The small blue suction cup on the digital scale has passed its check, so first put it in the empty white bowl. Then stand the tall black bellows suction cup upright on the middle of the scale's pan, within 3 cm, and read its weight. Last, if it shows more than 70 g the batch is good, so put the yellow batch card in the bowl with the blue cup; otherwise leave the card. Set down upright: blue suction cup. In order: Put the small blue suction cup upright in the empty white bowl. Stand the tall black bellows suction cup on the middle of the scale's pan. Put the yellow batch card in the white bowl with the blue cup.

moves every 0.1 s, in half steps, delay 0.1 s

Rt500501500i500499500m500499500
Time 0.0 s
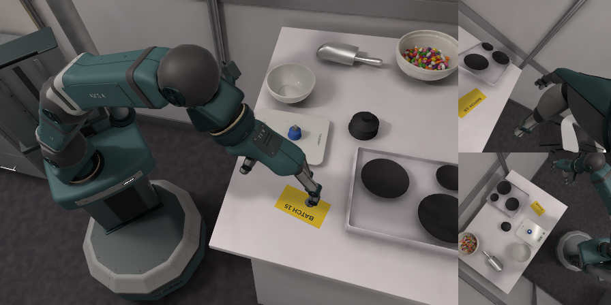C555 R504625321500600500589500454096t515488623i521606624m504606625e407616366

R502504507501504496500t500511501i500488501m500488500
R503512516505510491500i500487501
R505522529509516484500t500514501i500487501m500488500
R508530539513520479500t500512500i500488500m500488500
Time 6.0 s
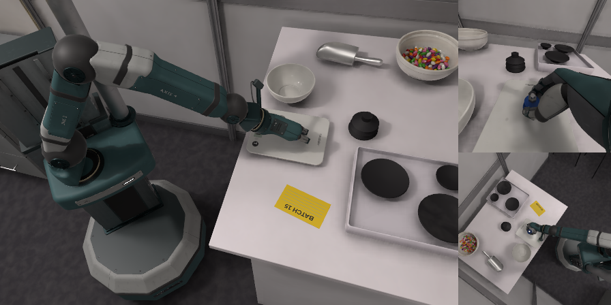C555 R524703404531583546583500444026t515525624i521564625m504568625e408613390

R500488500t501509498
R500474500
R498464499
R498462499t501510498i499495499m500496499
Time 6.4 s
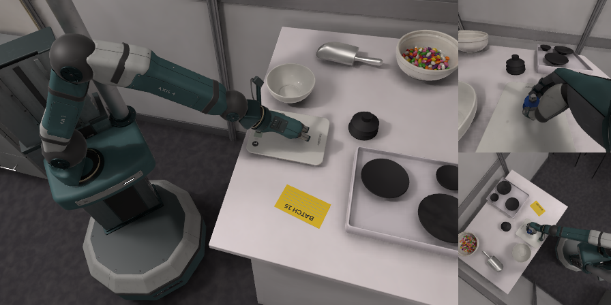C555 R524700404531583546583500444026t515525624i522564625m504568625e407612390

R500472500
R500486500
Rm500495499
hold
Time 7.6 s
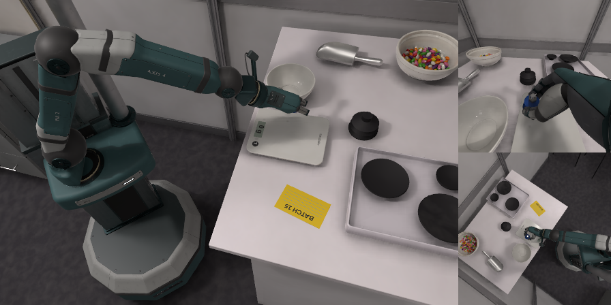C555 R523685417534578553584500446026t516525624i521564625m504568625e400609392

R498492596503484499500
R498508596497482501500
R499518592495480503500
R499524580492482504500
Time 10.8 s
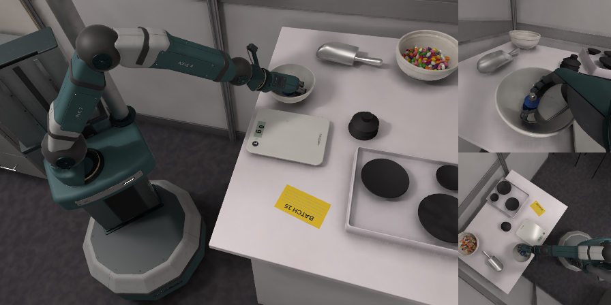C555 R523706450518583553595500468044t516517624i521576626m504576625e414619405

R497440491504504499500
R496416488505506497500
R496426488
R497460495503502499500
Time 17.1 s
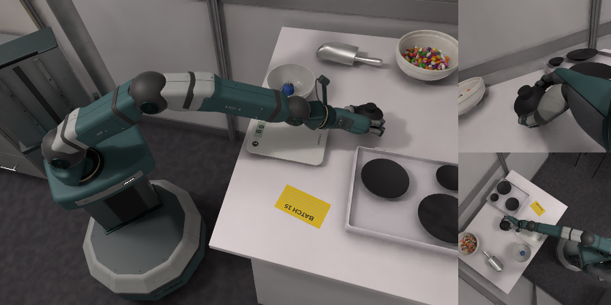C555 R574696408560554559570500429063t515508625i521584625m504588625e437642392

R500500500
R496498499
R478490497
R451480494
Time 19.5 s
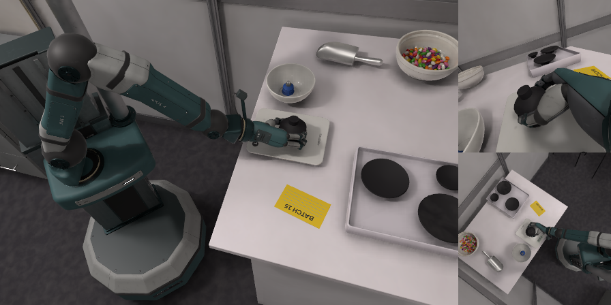C555 R521700404561554559569500428062t516508625i521584625m504587625e406612390

R500500500
hold
hold
hold
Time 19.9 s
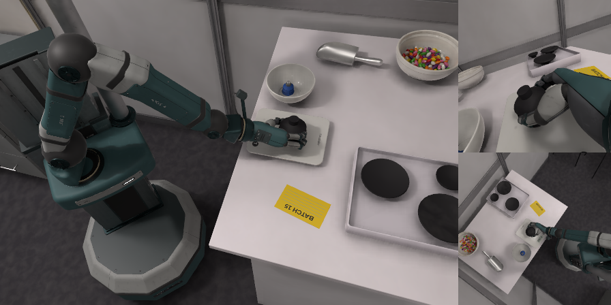C555 R521700404561554559569500428062t516508625i521584625m504587625e406612390

Rt498516499i500490500
Rt499508500i500495500m500497500
Rt500499500i500501500m500501500
Rt500497500i500502500m500502500
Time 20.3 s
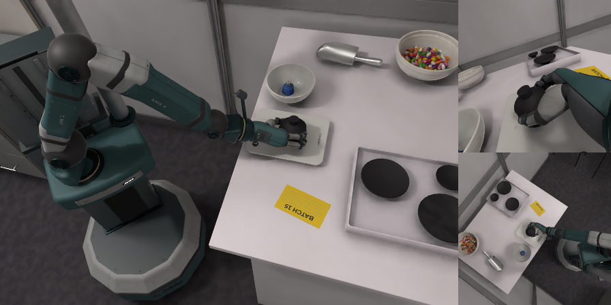C555 R521700404561554559569500428062t516508625i521584625m504587625e406612390

Rt500496500i500504500m500504500
Rt500488500i500514500m500512500
Rt500487499i500516499m500513500
Rt500492499i500511499m500507500
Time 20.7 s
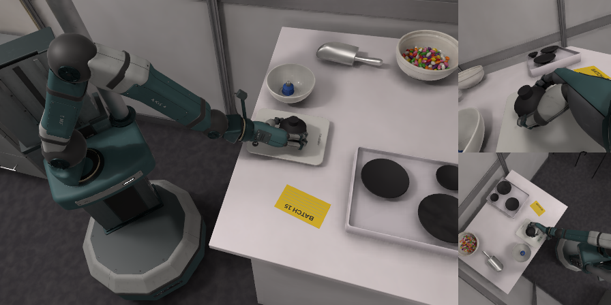C555 R521700404560554559569500428074t516502625i521590626m504592625e406612390

Rt499499500i500502500m500501500
Ri500498500m500498500
hold
Ri500498500
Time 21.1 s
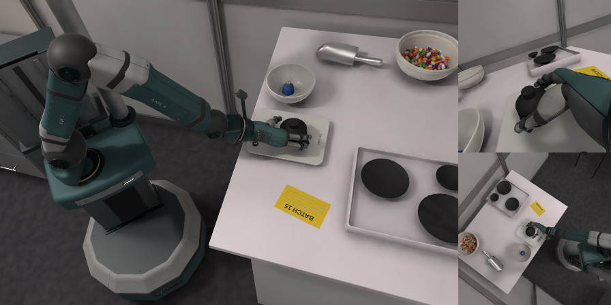C555 R521700404560554559569500428089t515495625i521600625m504599625e406612390

hold
hold
R500496500
R500490500e500490500
R500480500e502478501
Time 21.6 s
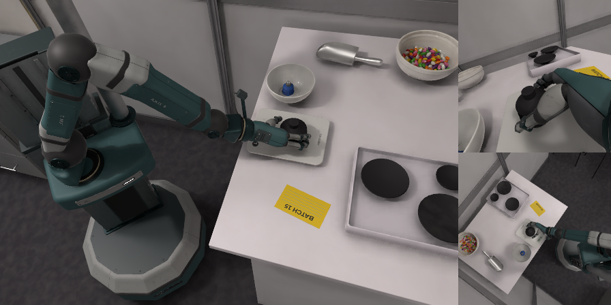C555 R522699404560554559569500428088t515496625i521598625m504599625e406612390

R500468500e502468501
R498460499e500460500
R498452499e496454499
R500444500e494452500
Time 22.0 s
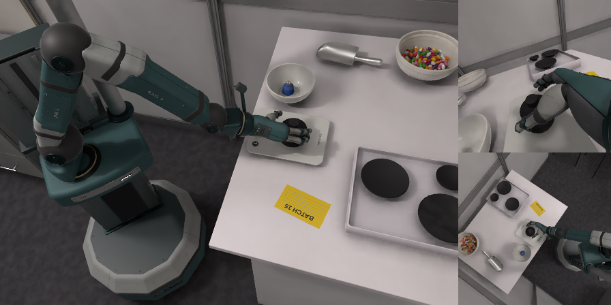C555 R521692404560554559569500428088t515496625i521598625m504599625e406606390

R500448500e496454501
R500454500e500456500
R500456500e500456500
R500458500e500458500
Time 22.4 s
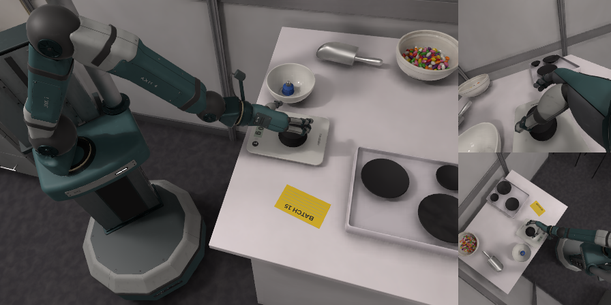C555 R521682404560554559569500428087t515496625i521598625m504599625e405596390

R500460500e502460501
R500458500e500458500
R500458500e500458500
R498456499e500458500
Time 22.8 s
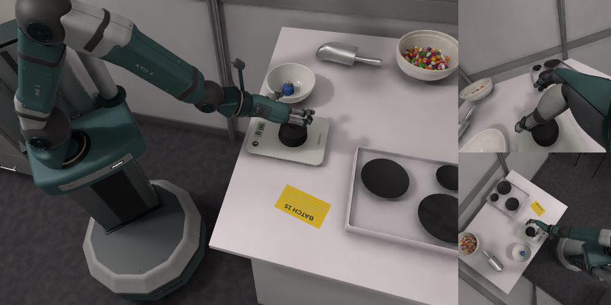C555 R522673404560554559569500428088t515496625i521598625m504599625e405587390

R498458499e502458501
R500456500e502456501
R500456500e502456501
R500456500e502456501
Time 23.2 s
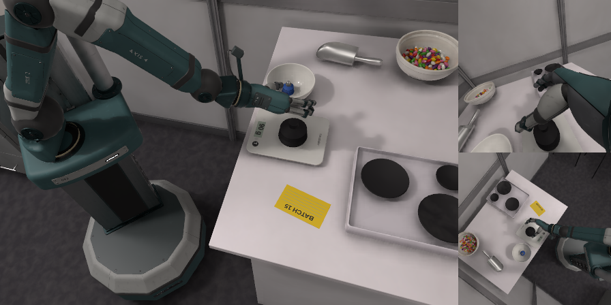C555 R521664404560554559569500428087t515496625i521598625m504599625e405578390

R500454500e500456500
R500456500e500456500
R500456500e500458500
R498460499e500458500
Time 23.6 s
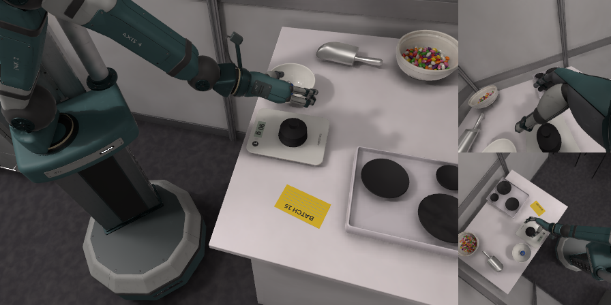C555 R521655404560554559569500428087t515496625i521598625m504599625e405569390

R500458500e500458500
R500458500e500458500
R500460500e502460501
R498468499e506462500
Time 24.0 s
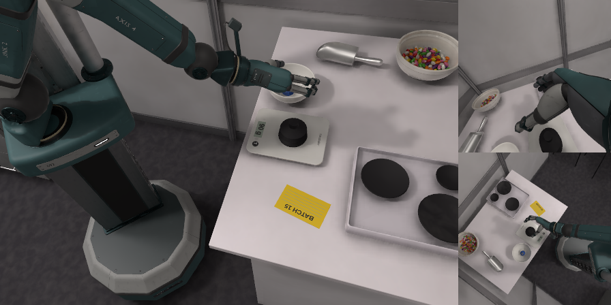C555 R522646404560554559570500428087t515496625i521598625m504599625e405560390

R498480499e508472501
R500490500
hold
hold
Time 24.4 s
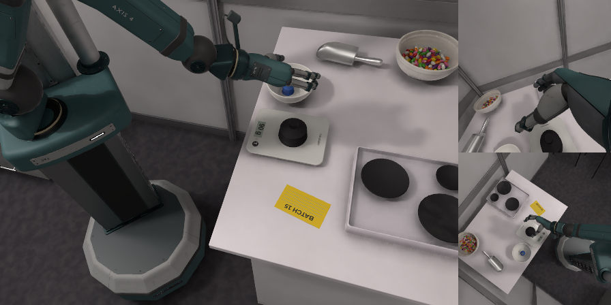C555 R521643404560554559569500428087t515496625i521598625m504599625e406554390

hold
hold
R500500475495502496500t500502499i500495500m500496500
R501500446488504492500t500510499i500487500m500488500
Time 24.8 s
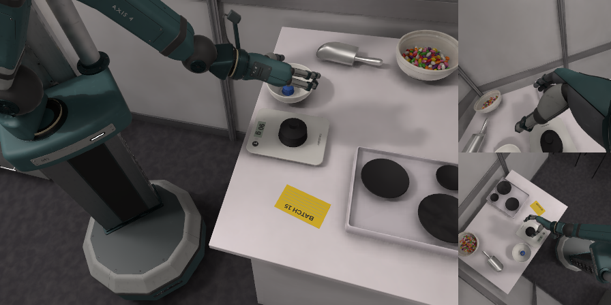C555 R521642403561554558569500428087t515496625i521598625m504598625e406555390

R502498417481508487500t500510499i500487500m500488500
R502498399477510486500t500512500i500487500m500488500
R503500389475510486500t500513500i500488500m500488500
R504504387473512487500t500513500i500495500m500488500
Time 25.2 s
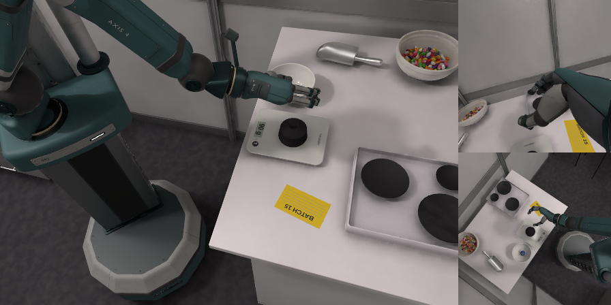C555 R522642386568556547565484426061t515508624i521582625m504585625e407555386

R503518389472512489500i500495500m500495500
R501536395474512489500t500503500i500497500m500496500
R502562410478510491500t500498500i501500500m501500500
R502584429481508494500t500503500i500498500m500497500
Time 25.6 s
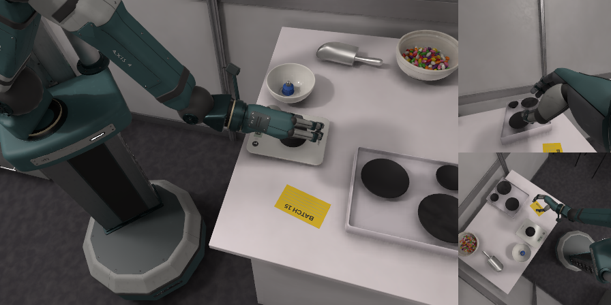C555 R523648363576557531557465426043t515518624i521575625m504576625e412559379

R501600448487506496500t500502500i500499500m500499500
R501608460491506497500t500506500i500495500m500498500
R501610466492504497500t500499500i500500501m499500500
R499610470492504497500t500499500i500501500m500501500
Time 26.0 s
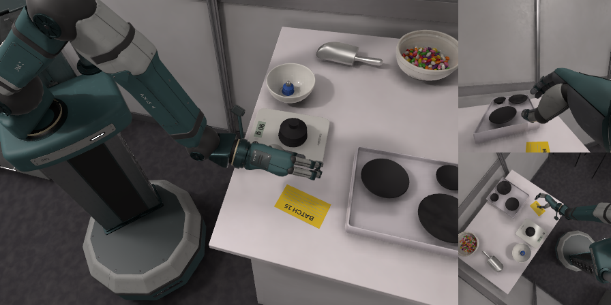C555 R524669353579558522553456427038t515521624i521573625m504574625e426572371

R499610470492504497500i500501500m500501500
R499606470492504497500
R500590475494504498500
R498568480494502498500
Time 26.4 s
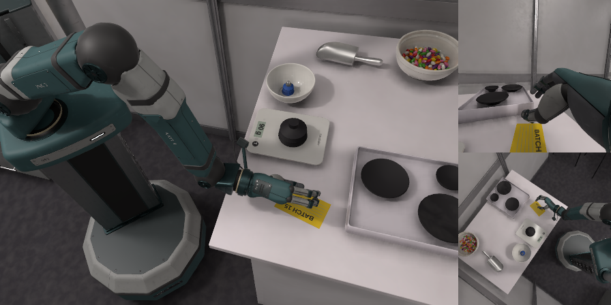C555 R524691347580558517550452428041t515519624i521574625m504575625e437591366

R497538489
hold
hold
hold
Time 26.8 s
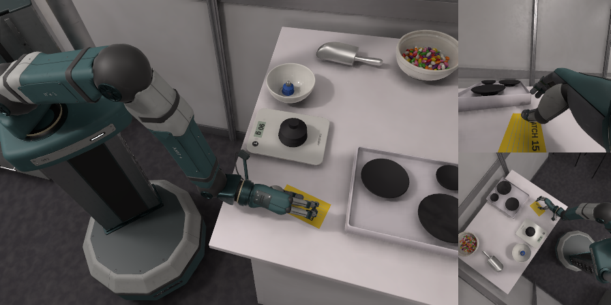C555 R524698346581557516549450429040t515519624i521574625m504575625e440600364

hold
R500516500
R500534500
R500540500
R500532500
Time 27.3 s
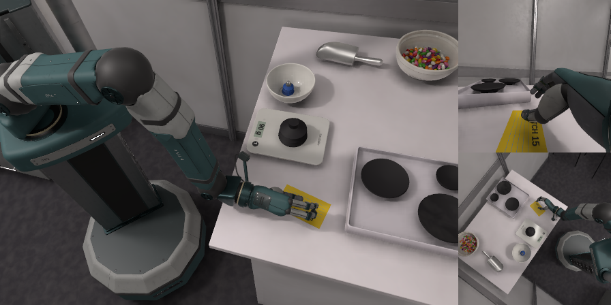C555 R524701346580557516550450429040t515519624i521574625m504575625e441603363

R498524499
R496518499
R482512496500502500500
R465504497
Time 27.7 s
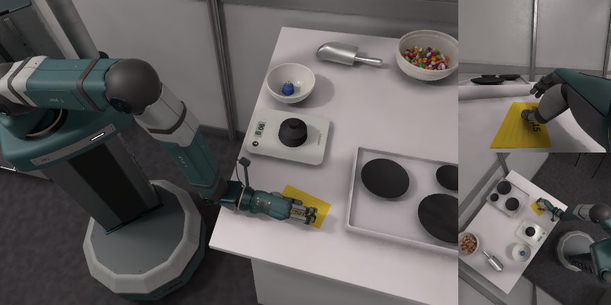C555 R524707346581557516549450429039t517521624i521574625m504575625e442609363

R447502495500504500500
R435502493500504500500t497497501
R429502493500506500500t497497501
R427502493500506500500t496496501
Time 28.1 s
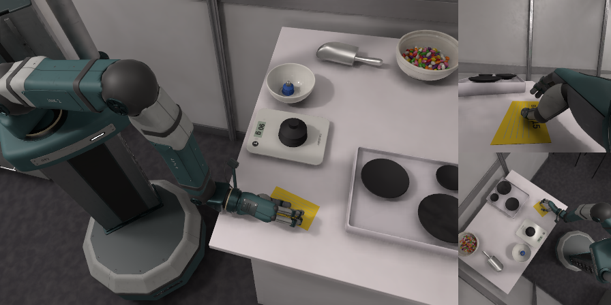C555 R514707344581557514547450428038t517521624i521574625m504575625e441607361

R429502493500506500500
R429502493499506502500t495495500
R427502493499506502500
R426502494500508500500t495494500
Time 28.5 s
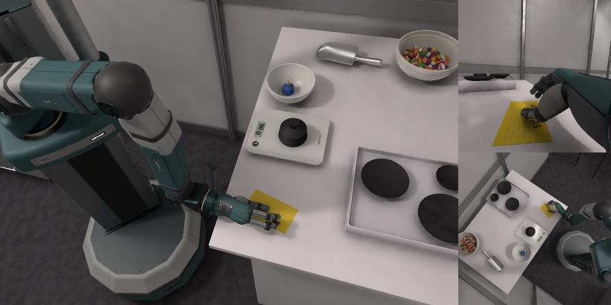C555 R500707343582557510544450426038t517522625i521574625m504575625e440605358

R426504494500508500500t495494500
R429504493500508500500t495494500
R434504495500508500500
R442504496500506500500t494493500
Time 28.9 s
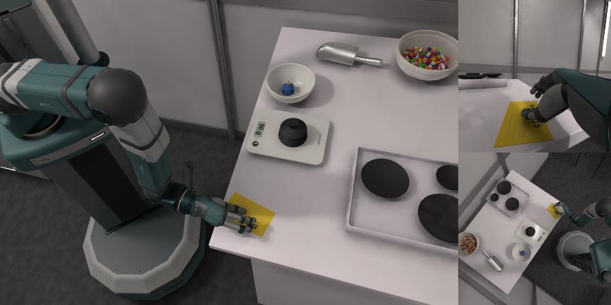C555 R485707341582557506540450423038t516521624i521574625m504575625e438605353

R457504496499504502500
R472500497499504502500t494492500
R484488499t493492500
R491474501
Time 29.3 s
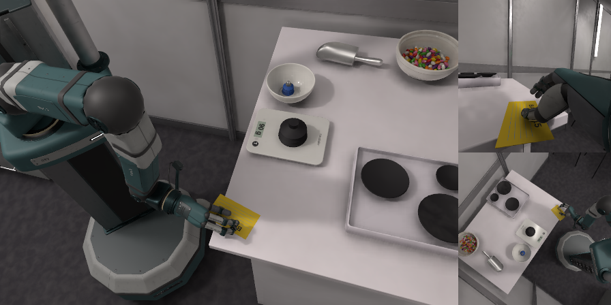C555 R476707340582557502537450422039t516521624i521574625m504575625e437606351

R489476507492498504500
R483486513485496508500t502502500
R474494521478494510500t505505500
R468494527475492513500
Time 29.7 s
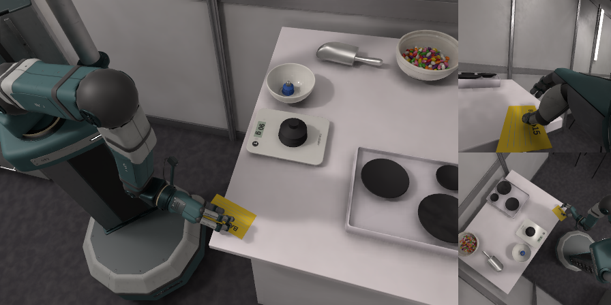C555 R473703341580560500539447425045t510514624i521574625m504575625e436602351

R462494532472492516500
R462494532470490515500
R463496530470490513500
R465496530470490513500
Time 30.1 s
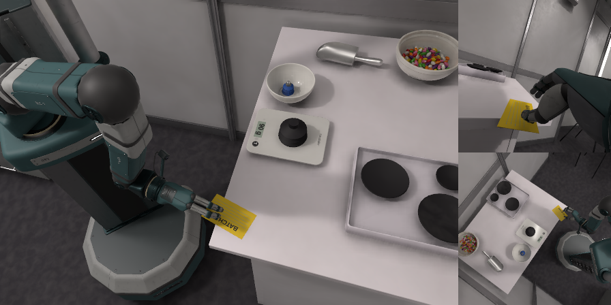C555 R465702347574567492549438439041t515518624i521574625m504575625e436602353

R470496526475492511500
R477496520482494509500
R488498511490496505500
hold
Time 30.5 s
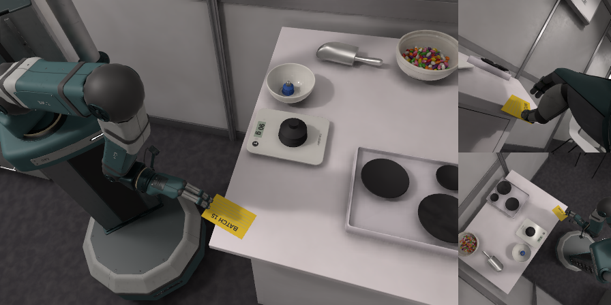C555 R459701351569571484558433454041t515519624i521574625m504575625e438603355

hold
hold
R500510500495498503500
R499520502490498505500
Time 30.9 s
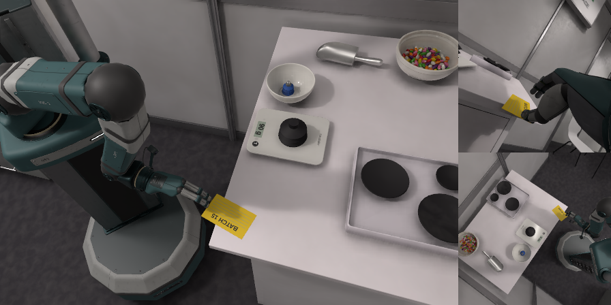C555 R458701352569571483559432455041t515519624i521574625m504575625e438603355

R501530503485496508500
R501536503480494510500
R506536500478494510500
R514530496482496504500
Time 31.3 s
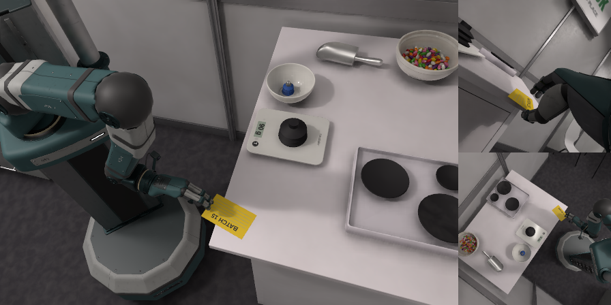C555 R458708352565572477564431466041t515519624i521574625m504575625e440609355

R521520492487498500500
R522510490493498496500
R515502494
R505500497501500498500
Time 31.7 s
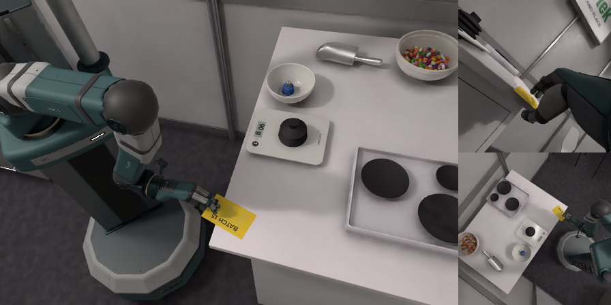C555 R463711350566569472564428473041t515519624i521574625m504575625e441613355

hold
hold
Rt500505500i500495500m500495500
hold
Ri500495500m500495500
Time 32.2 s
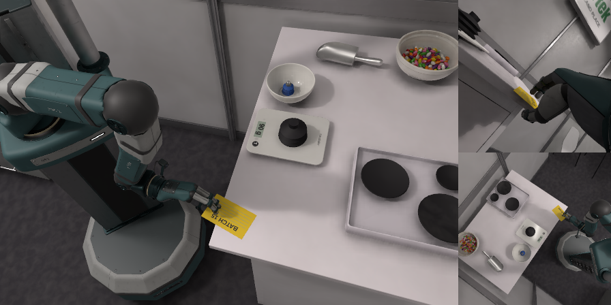C555 R463711350566569472564428473037t515521624i521572625m504573625e441614355

Rt500504500i500495500m500495500
Rt500504500i500495500m500495500
Rt500504500i500495500m500495500
Rt500504500i500495500m500495500
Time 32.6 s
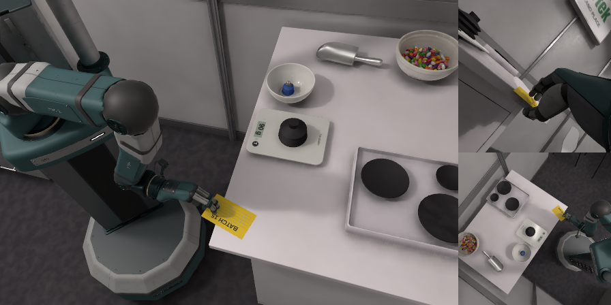C555 R463711350566569472564428473025t515525624i521565625m504566625e441614355

Rt500504500i500495500m500495500
Rt500505500i500495500m500495500
Rt500505500i500494500m500495500
Rt500505500i500494500m500495500
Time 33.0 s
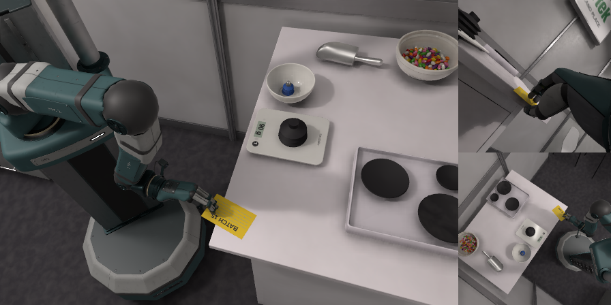C555 R463711350566569472564428473015t515530624i521560626m504560625e441614355

Rt500505500i500494500m500495500
Rt500505500i500494500m500495500
Rt500501500i500498500m500495500
R503494499t500503499i500497499m500499499
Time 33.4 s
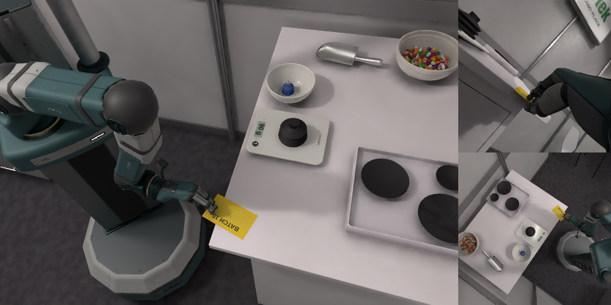C555 R463711350566569472564428473006t515534625i521554627m504556626e441614355

R505484497t501508497i499495497m500499498
R508476496t501513496i499493497m500498498
R509474497499500497500
R512466496i500493497
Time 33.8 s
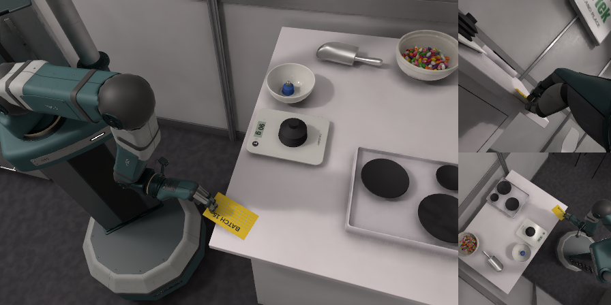C555 R464708350566569472564428473002t515537624i521553625m504554625e440610356

R517454493i500492497m500497499
R522440490499500497500t501507498
R527426490
R525428489499500497500
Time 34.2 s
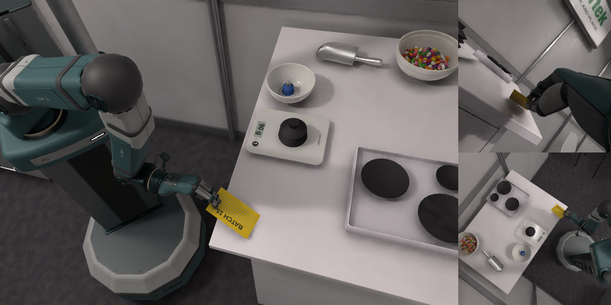C555 R468697348568568471562426473000t515539623i521551625m504553624e438600357

R520440492499500497500
R513460494
R508482496
R503496499
